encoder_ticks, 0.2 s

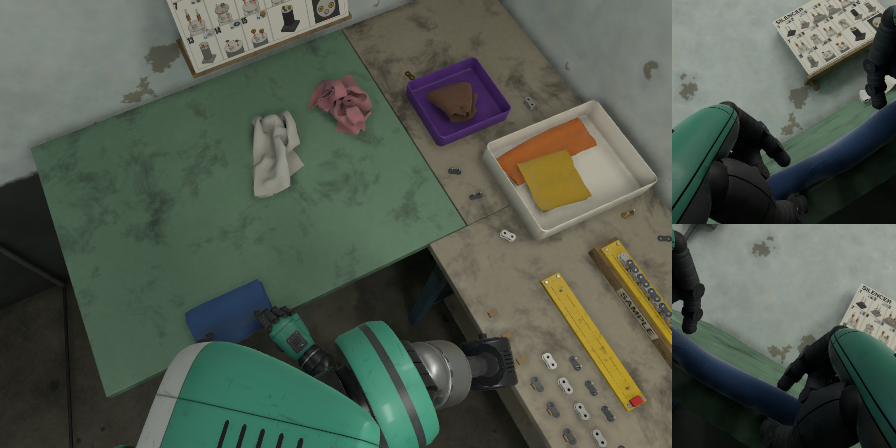R joints -11 49 -61 117 -99 -52 123, 303 -65 838, 73 31 -61, 60 13 79, 17, tips 15 25 124, 15 69 125, 6 43 74, -10 40 66, -21 39 60. L joints 0 50 -73 117 -93 -59 121, 303 57 838, 73 -31 -61, -60 13 -79, 16, tips 15 -25 124, 15 -69 126, 7 -43 74, -10 -40 66, -21 -39 60. Torso joints 311. Base. Camera -13 -105 2042, 35 -17 -92, -44 -90 0
1927,2603,1350,3385,921,1452,3446,17,15,25,124,15,69,125,6,43,74,-10,40,66,-21,39,60,2048,2618,1215,3381,987,1380,3420,16,15,-25,124,15,-69,126,7,-43,74,-10,-40,66,-21,-39,60,311,0,0,2048

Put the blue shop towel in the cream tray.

1934,2596,1336,3355,864,1421,3489,11,15,28,124,15,66,125,6,43,75,-10,39,66,-20,39,60,2049,2609,1205,3355,936,1355,3456,7,15,-30,124,15,-64,126,6,-43,74,-10,-39,66,-21,-39,58,311,0,0,2048
